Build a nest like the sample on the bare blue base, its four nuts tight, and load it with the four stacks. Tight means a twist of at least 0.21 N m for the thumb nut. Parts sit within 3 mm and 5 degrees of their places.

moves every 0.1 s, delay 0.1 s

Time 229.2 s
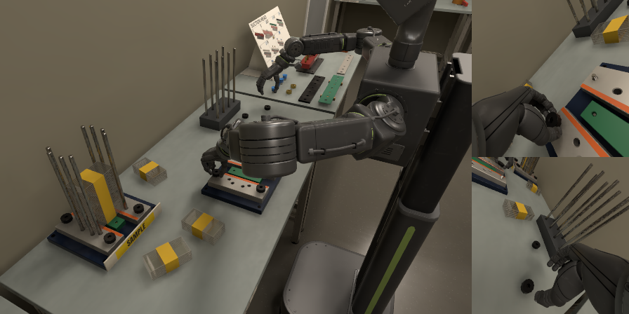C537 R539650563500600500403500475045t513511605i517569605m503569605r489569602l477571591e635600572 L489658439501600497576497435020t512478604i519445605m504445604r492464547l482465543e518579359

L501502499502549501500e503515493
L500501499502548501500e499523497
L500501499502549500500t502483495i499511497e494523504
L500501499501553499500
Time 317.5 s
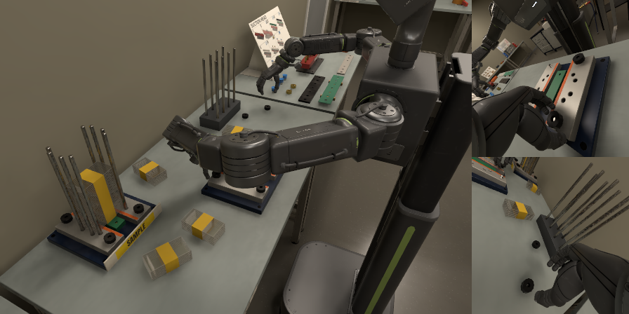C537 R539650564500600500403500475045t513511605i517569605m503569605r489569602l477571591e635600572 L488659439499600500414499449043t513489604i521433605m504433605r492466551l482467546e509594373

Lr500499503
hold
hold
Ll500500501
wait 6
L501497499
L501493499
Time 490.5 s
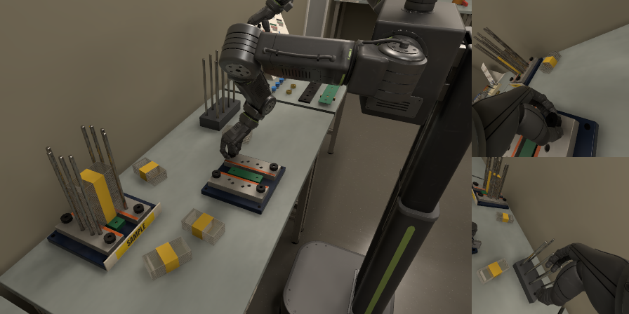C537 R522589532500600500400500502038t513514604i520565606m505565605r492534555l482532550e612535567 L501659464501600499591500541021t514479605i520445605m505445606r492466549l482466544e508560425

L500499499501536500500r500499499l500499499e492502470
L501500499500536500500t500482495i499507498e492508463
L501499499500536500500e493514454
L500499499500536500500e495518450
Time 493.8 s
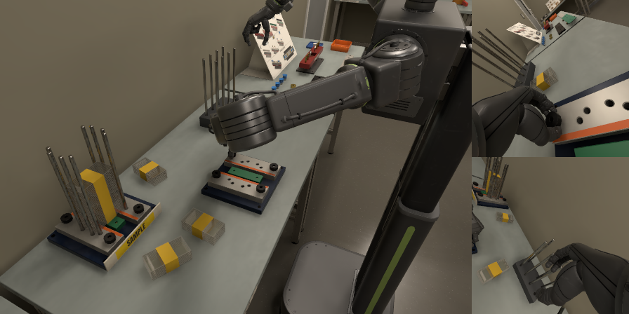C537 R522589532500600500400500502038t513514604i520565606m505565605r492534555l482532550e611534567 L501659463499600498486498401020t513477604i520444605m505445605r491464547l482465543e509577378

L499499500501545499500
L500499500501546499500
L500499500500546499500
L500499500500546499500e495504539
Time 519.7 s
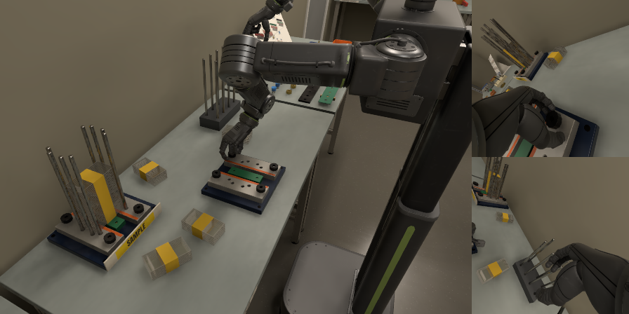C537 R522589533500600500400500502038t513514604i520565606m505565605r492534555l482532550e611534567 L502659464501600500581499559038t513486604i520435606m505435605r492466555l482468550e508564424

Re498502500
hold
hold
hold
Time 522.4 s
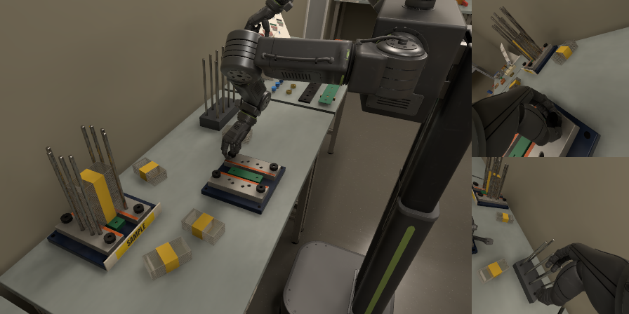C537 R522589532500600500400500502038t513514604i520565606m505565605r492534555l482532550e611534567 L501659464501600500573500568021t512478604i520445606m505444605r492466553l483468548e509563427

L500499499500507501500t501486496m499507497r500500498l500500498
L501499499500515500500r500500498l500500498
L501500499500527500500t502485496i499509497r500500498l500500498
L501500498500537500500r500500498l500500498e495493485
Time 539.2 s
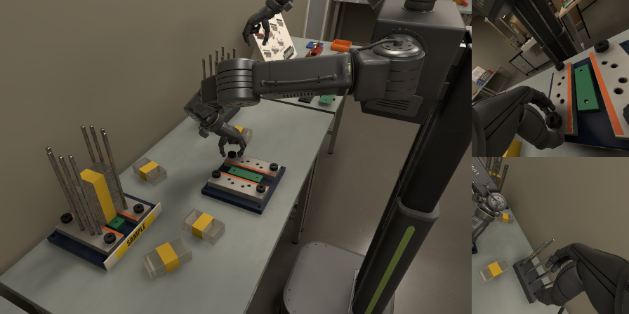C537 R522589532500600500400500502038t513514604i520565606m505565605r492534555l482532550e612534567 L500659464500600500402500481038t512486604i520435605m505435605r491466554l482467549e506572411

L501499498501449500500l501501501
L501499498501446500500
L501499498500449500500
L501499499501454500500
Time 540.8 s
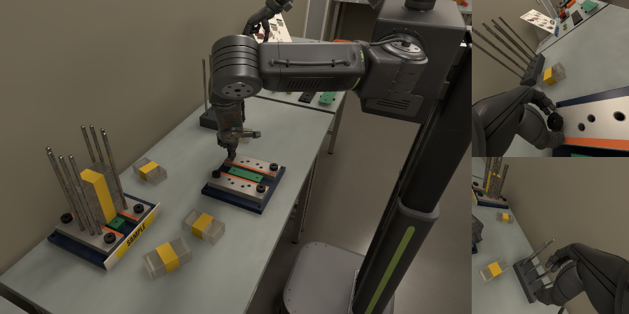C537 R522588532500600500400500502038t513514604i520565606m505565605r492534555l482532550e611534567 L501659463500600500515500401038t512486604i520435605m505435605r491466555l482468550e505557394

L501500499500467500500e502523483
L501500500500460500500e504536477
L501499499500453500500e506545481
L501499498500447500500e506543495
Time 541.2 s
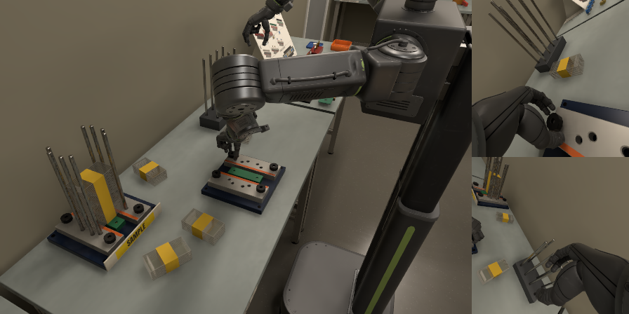C537 R522589532500600500400500502038t513514604i520565606m505565605r492534555l482532550e611535567 L501659464500600500553500415038t512486604i520435605m505435605r491466555l482468550e505563389

L500500498500444501500e504536512
L501500499500442501500e501526529
L501500501500442501500e499518541
L502500502500442501500e496492562
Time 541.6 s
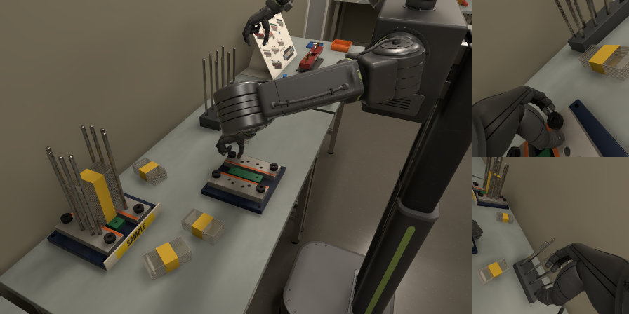C537 R522589532500600500400500502038t513514604i520565606m505565605r492534555l482532550e611534567 L501659463501600499594499467038t512486604i520435605m505435605r491466555l482468550e507576390

L502500502499442501500e497468579
L500498501499444502500e502459581
L498497500499448502500e508466568
L498496500499456502500e510478549
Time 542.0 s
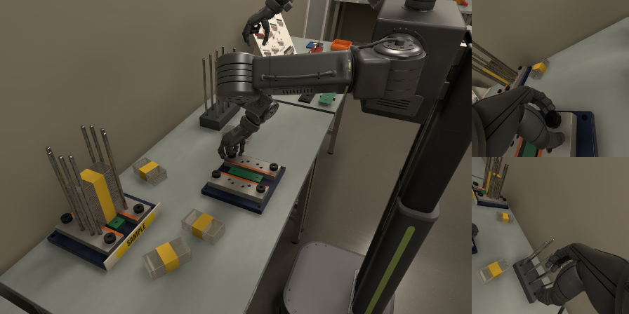C537 R522589532500600500400500502038t513514604i520565606m505565605r492534555l482532550e611534567 L502660464502600500594499533038t512486604i520435605m505435605r491466555l482468550e506570412

L499497500500465501500e509487534
L499499500500476501500e507494523
L499499500500487500500
hold
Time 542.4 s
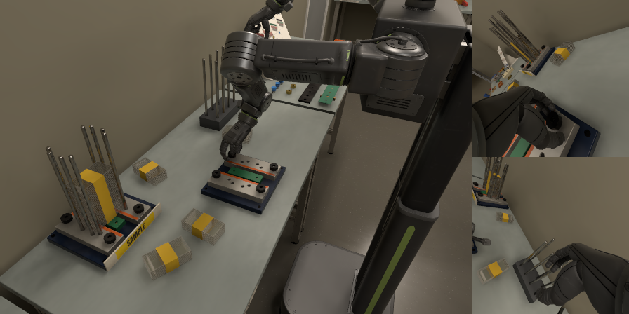C537 R522589532500600500400500502038t513514604i520565606m505565605r492534555l482532550e611534567 L501659464501600500574500567038t512486604i520435605m505435605r491466555l482468550e508564426

hold
hold
Lt500497500i500503500m500503500
Lt500495500i500505500m500505500
Li500505500m500505500
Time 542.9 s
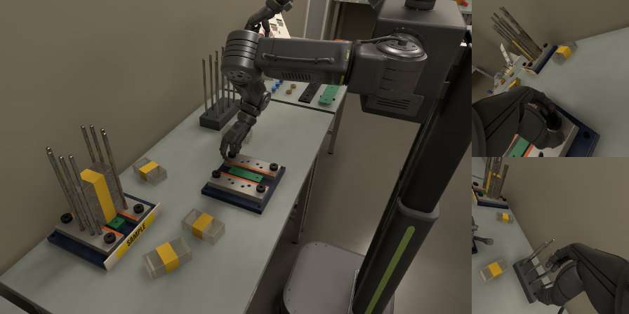C537 R522588532500600500400500502038t513514604i520565606m505565605r492534555l482532550e611534567 L501659464501600499573500568036t512485604i520437605m505437605r491466555l482468550e509564427

Lt500496500i500505500m500505500
Lt500496500i500505500m500505500
Lt500496500i500505500m500505500
Lt500496500i500505500m500505500
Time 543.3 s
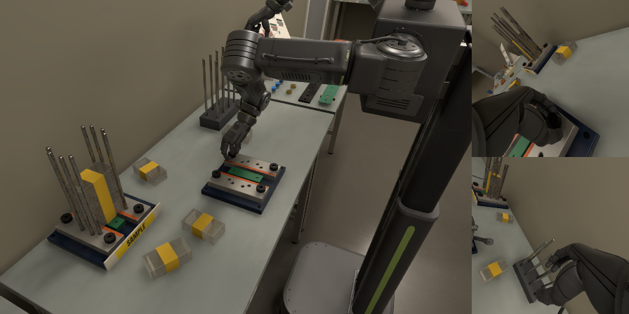C537 R522589532500600500400500502038t513514604i520565606m505565605r492534555l482532550e611534567 L501659464501600499573500568025t512480604i520443605m505443606r491466555l482468550e509564427

Lt500498499i499502499m500502499
Lt501491498i499504499m500505498r500500499l500499499
Lt502484496i499507498m500507497r500500497l500500498
Lt502482495i499509498m500508497
Lt501485496i499508498l501500498
Lt500488497i499506498r500500498l501500498
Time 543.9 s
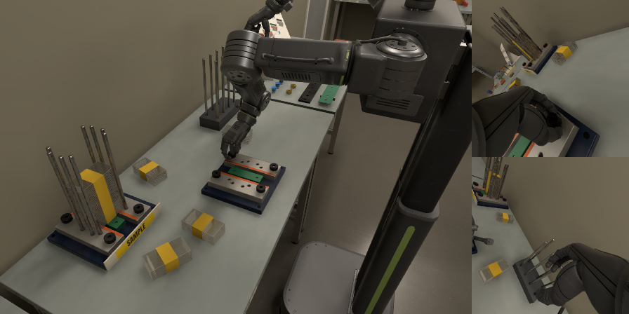C537 R522589532500600500400500502038t513514604i520565606m505565605r492534555l482532550e611534567 L501659464501600499573500568021t513478604i520445605m505444605r491466553l482467548e509564427

Lr500500498
Lr500500498l500500498
Lr500500498l500500498
L501499498500501500500
L501500498500507500500r500499498l500499498
L501500498500516500500
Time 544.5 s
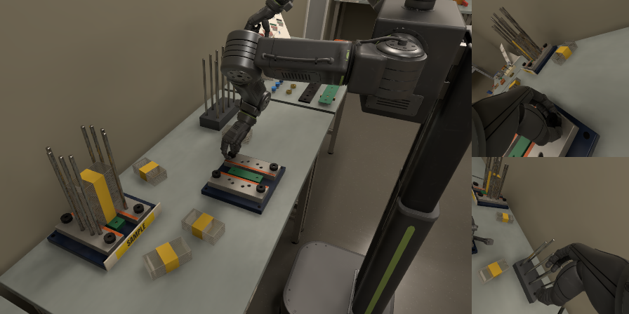C537 R522589532500600500400500502038t513514604i520565606m505565605r492534555l482532550e611534567 L501659464501600499573500568021t513478604i521445605m505444605r492466550l482467545e509564427

L501500498500529500500
L501499498500539500500e494493483
L501499498500546500500t500486496i499507498r500499499l500499499e492493477
L501499498501550500500t500484495i498508498m500509497e490499465
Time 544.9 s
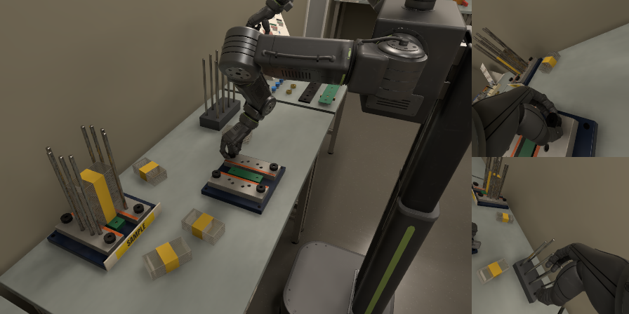C537 R522589533500600500400500502038t513514604i520565606m505565605r492534555l482532550e611534567 L501659464501600499592500539021t513479604i521445605m505444605r492465548l482466544e508561424

Re498499500 L501499498501552500500t500482495i498509498r500499499e490506452
L501500498501552500500e491514440
L500499498501552500500e495518435
L500499497501553500500e500518434
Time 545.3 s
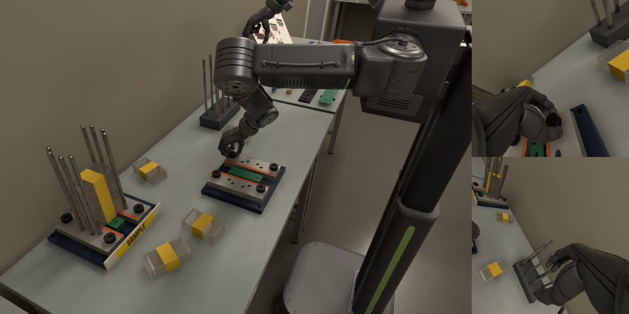C537 R522589532500600500400500502038t513514604i520565606m505565605r492534555l482532550e611534567 L501659464501600499598499479021t514478604i520446605m506444605r492464547l482465543e505562410

L500499497501553500500e504516439
L500499497501552501500e506511449
L499499498501549501500e505502467
L499499498501545501500e501487487
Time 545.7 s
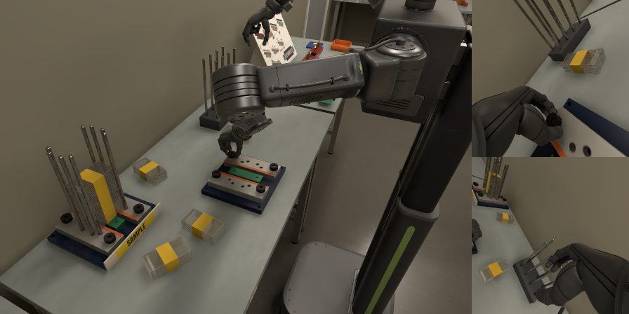C537 R522589532500600500400500502038t513514604i520565606m505565605r492534555l482532550e611534567 L501659464500600498567499426020t514478604i520446606m506444605r492464547l482465543e505567390

L499499498501538500500t498483494
L499499498501531500500
L499499499501526500500
L499499499500523500500
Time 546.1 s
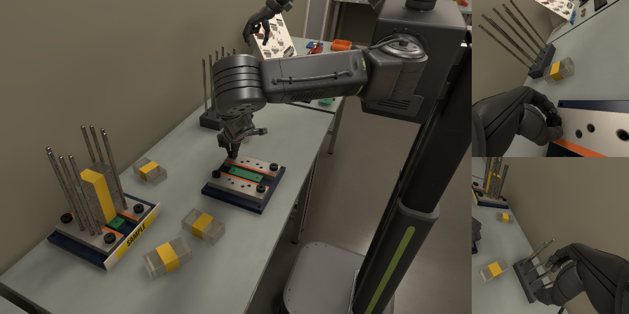C537 R522589532500600500400500502038t513514604i520565606m505565605r492534555l482532550e611534567 L501659463499600500529500404020t514478604i520446606m506444606r492464547l482465543e505563388

L499499499500521500500
L498498499500520500500
L498498500501518500500
L499499499500516500500e499493514
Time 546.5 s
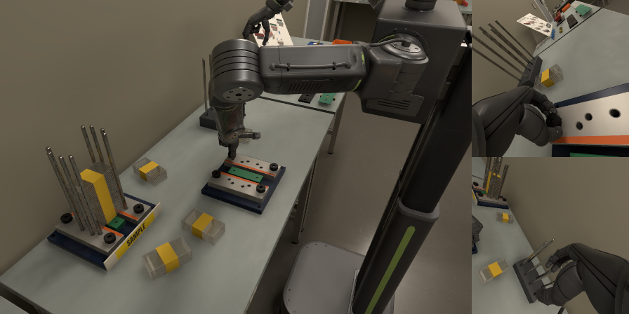C537 R522588532500600500400500502038t513514604i520565606m505565605r492534555l482532550e611534567 L501659463499600500504500400021t513478604i520446606m506444606r492464547l482465543e505558392

L498499499499515500500e499501506
L498499499499518500500e500503504
L498499499499521500500e500505502
L498499499500525501500
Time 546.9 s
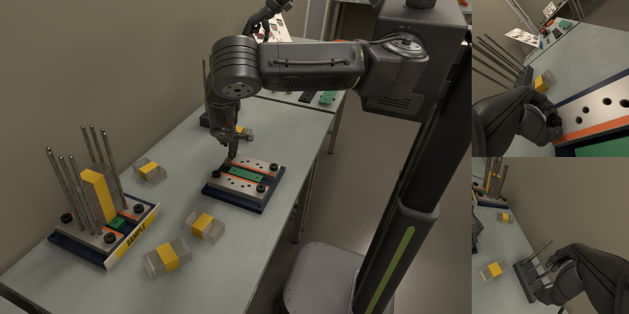C537 R522588532500600500400500502038t513514604i520565606m505565605r492534555l482532550e611534567 L501659463500600500483500401021t513478604i520446606m506444606r492464547l482465543e504557395

L499499500500528501500e499511505
Re498499500 L499499500500534500500e500518504
L499499500500539500500e500526506
L499499500500545500500e502531509
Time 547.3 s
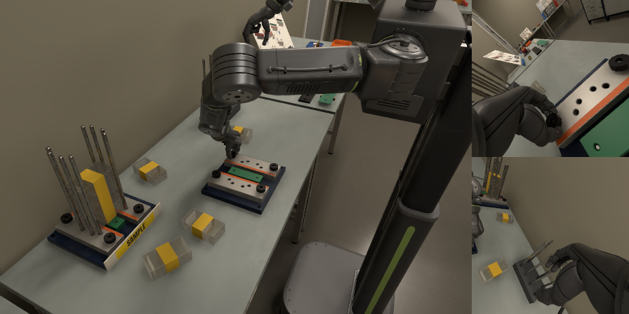C537 R522588532500600500400500502038t513514604i520565606m505565605r492534555l482532550e611534567 L501659463500600500450500413020t513478604i520446605m506445606r492464547l482465543e504561396

L499499500500549501500e502529520
L499499500500551501500t497483495i499507497m499509496
L499500500500550500500
L499499501500544500500
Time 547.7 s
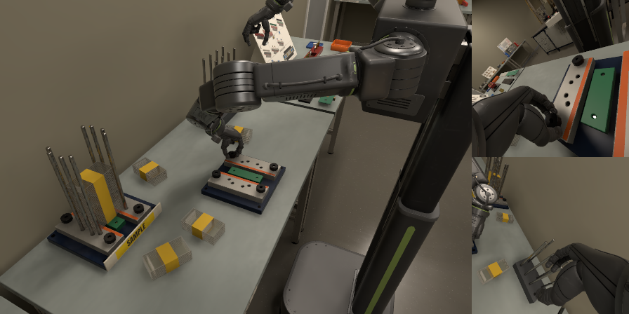C537 R522588532500600500400500502038t513514604i520565606m505565605r492534555l482532550e611534567 L501659463500600501411500455020t513478604i520446605m505444605r492464547l482465543e505570401

L500499501500535500500
L500499501500521500500
hold
hold
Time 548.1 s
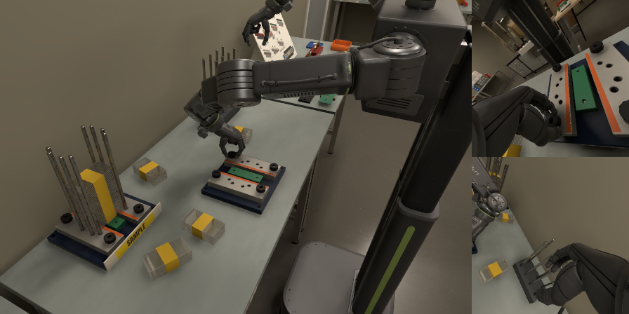C537 R522589532500600500400500502038t513514604i520565606m505565605r492534555l482532550e611534567 L500659463500600501400500491020t512478604i521446605m505444605r492464547l482465543e506573411

hold
Li499507498
Lt499492498i499503499m500505498
Lt500501500i500499500m500500501
Lm500499500
Lt500502500i500499500m500499500
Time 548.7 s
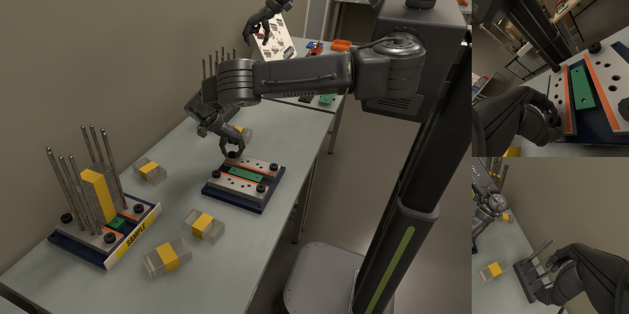C537 R522588532500600500400500502038t513514604i520565606m505565605r492534555l482532550e611534567 L500659463500600501400500492023t512479604i521444605m505442606r492464547l482465543e506573412

Lt500502500i500498500m500498499
Lt500503500i500497500m500497500
Lt500506500i499492500m500494500r500501503l500502502
Ll500501504
L501499499r500502504
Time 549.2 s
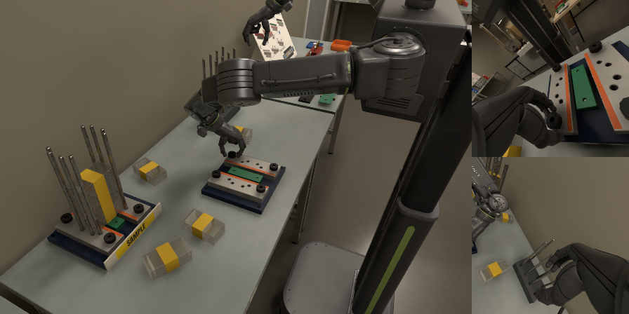C537 R522589532500600500400500502038t513514604i520565606m505565605r492534555l482532550e611534567 L500659464500600501400500492033t512484604i521438605m505438606r492465549l482466544e506573412

Lr500501505l500500502
Ll500500501
Ll500500501
L501500499500494501500r500500502l500500501
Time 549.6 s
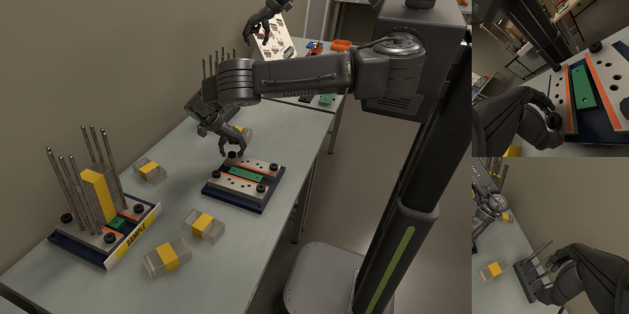C537 R522588532500600500400500502038t513514604i520565606m505565605r492534555l482532550e611534567 L500659464500600501400500492038t512486604i520435605m505436606r492466554l482467547e506573412

L501500499500485501500l500500501
L501500498500471500500l500500501
L501499498500459500500l501501503
L500499498500450500500l501501502
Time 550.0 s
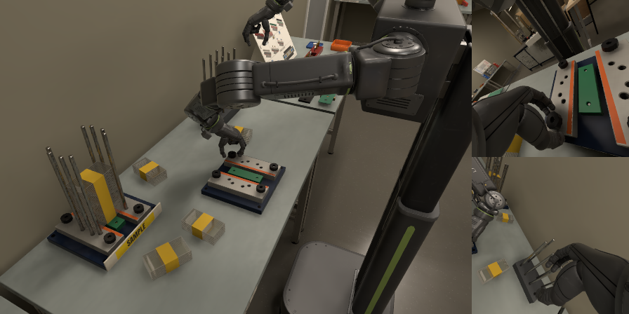C537 R522589532500600500400500502038t513514604i520565606m505565605r492534555l482532550e611534567 L500659464499600500404500471038t512486604i520435605m505436606r492467556l482467548e506572408

L500499499501446500500e498487462
L500498499501448500500
L501499499501453500500
L501499499501461500500
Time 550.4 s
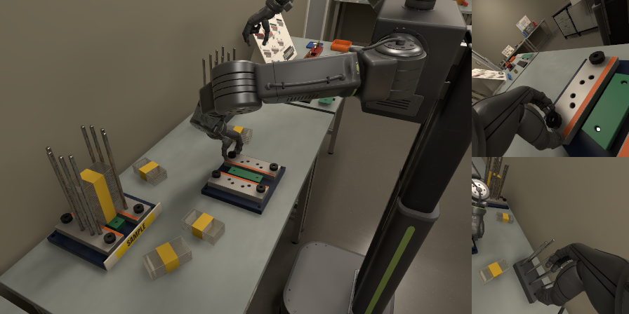C537 R522588532500600500400500502038t513514604i520565606m505565605r492534555l482532550e611534567 L500659463499600500438499421038t512486604i520435605m505436606r492467556l482467550e505568396

L501499499501467500500
L501499499501472500500
L501499500500475500500
L501499500500478500500
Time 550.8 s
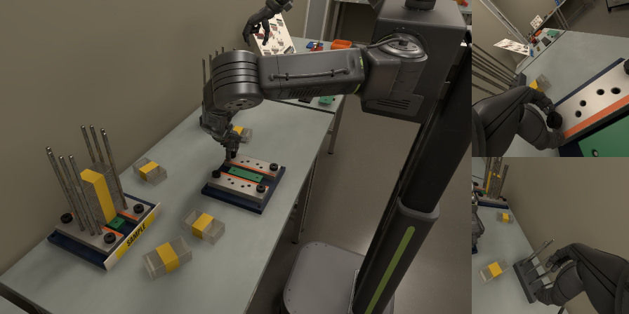C537 R522588532500600500400500502038t513514604i520565606m505565605r492534555l482532550e611534567 L500659463499600500474500403038t512486604i520435605m505436606r492467556l482467550e505562391

L502498501501480500500
L501498501501481500500
L501499499500480500500e500494503
L501500498499478500500e500499499
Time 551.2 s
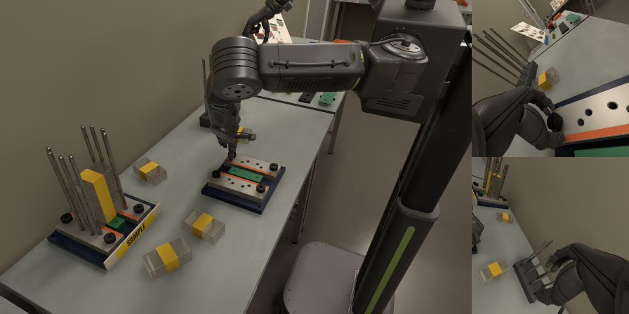C537 R522589532500600500400500502038t513514604i520565606m505565605r492534555l482532550e611534567 L501659464500600501499501400038t512486604i520435605m505436606r492467556l482467550e505557394

L501500497499475500500e500504495
Re498498500 L501499497499472500500e501508490
L501500498500468500500e502520484
L501500499500463500500e504533479
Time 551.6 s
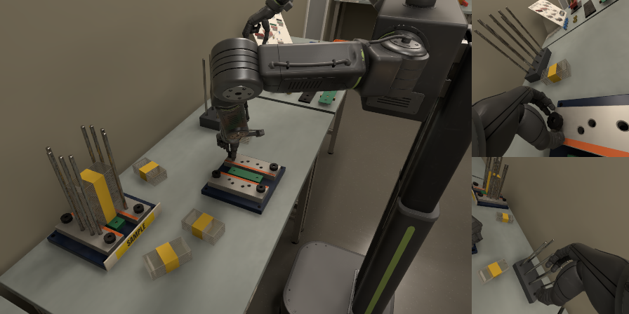C537 R522589532500600500400500502038t513514604i520565606m505565605r492534555l482532550e611533567 L501659463500600500528500404038t512486604i520435605m505436606r492467556l482467550e505558393

L501500499500456500500e506543478
L501500498500450500500e506544489
L501500498500445500500e504539506
L501499499500443501500e502529523
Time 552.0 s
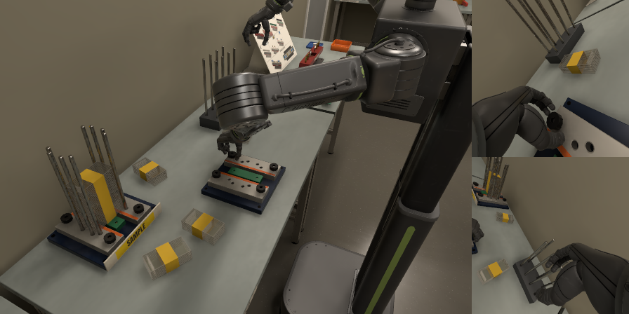C537 R522588532500600500400500502038t513514604i520565606m505565605r492534555l482532550e611534567 L501659463500600499573499432038t512486604i520435605m505436606r492467556l482467550e506570386

L501499501500442501500e500522536
L502500502500442501500e497502554
L502500502500442500500e496475574
L501499501499443501500e500459584
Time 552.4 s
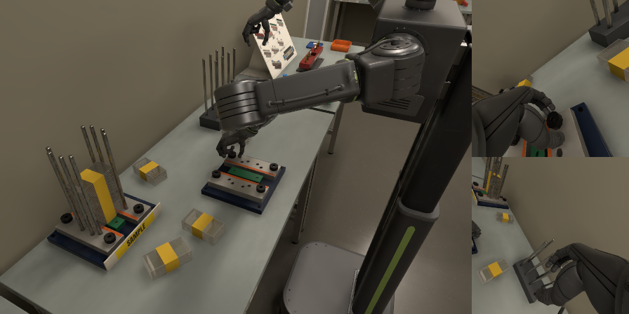C537 R522589532500600500400500502038t513514604i520565606m505565605r492534555l482532550e611534567 L501660463502600500600498494038t512486604i520435605m505436606r492467556l482467550e506578396

L499497500499446502500e506462575
L498496499499452502500e509474556
L499496500499461502500e510485540
L499498500500471501500e508492528
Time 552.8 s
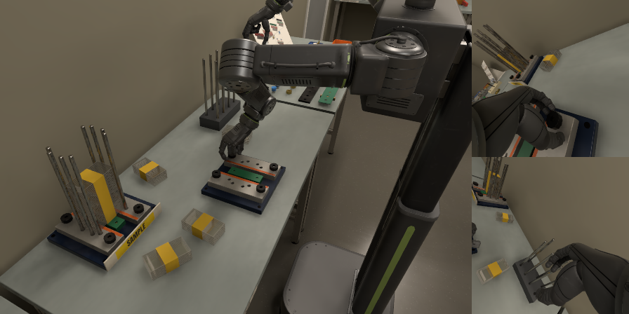C537 R522589533500600500400500502038t513514604i520565606m505565605r492534555l482533550e611534567 L501659463501600500585499552038t512486604i520435605m505435606r492467556l482467550e507566420

L499498500500483501500e505495516
Le503499509
L500499500500498500500
hold
